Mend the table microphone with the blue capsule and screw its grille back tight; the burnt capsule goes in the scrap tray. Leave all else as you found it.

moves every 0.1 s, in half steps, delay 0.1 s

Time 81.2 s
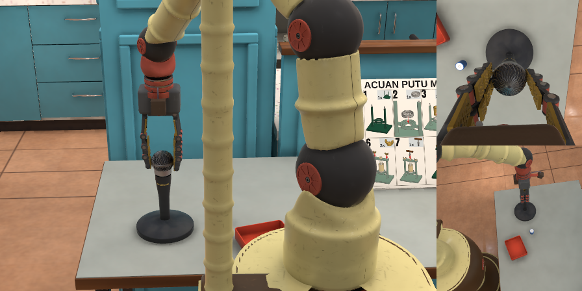C524 R473661595497600499400497502059e520526531

hold
hold
hold
hold
R502496499500524500500
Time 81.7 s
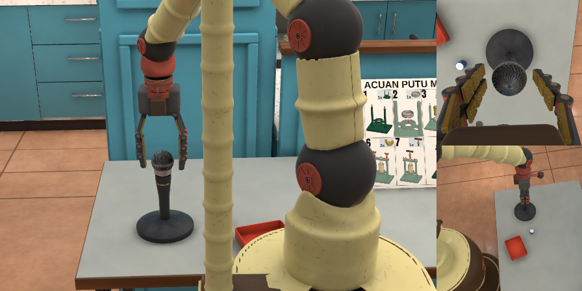C524 R473661595497600498400497502076e520526531

R502496499500568500500
R502496499503600501500
R503498498503612501500
R503496498502614499500
R503496498502614499500
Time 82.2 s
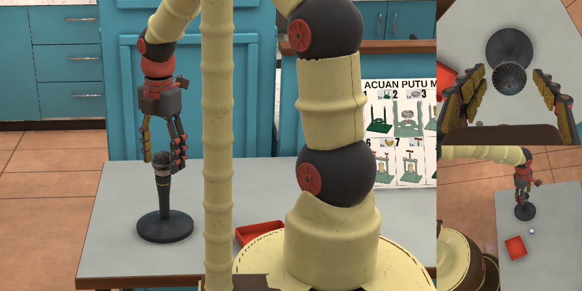C524 R472661595498600502434497575076e520526531

R502496499502612499500
R501498497500612500500
R502496499501612502500
R502496499502612499500
R503496498502612499500
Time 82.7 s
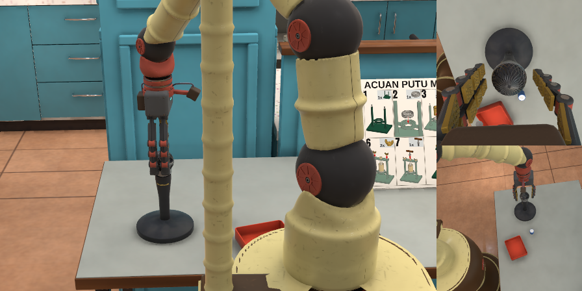C524 R472661596501600504528496596076e520527531

R501496497502614499500
R503496498501614502500
R503496498501612502500
R503498498500612500500
R501496497502602499500
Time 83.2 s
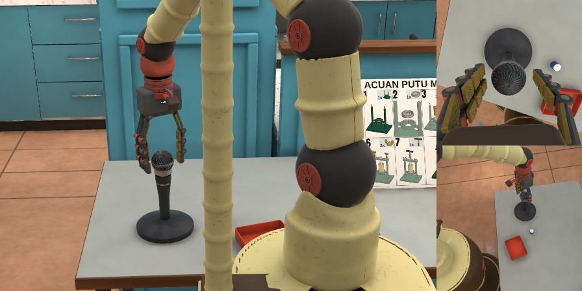C524 R472661596504600502597496526076e520527531

R501496497502564499500
hold
hold
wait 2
R501496497500500500460
R501496497500500500460
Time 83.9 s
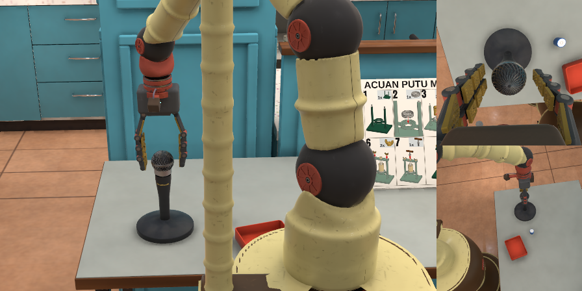C524 R472661596505600501600495498076e520527531

R502498499500500500460
hold
hold
R503496496500500500460
R503496496500500500460
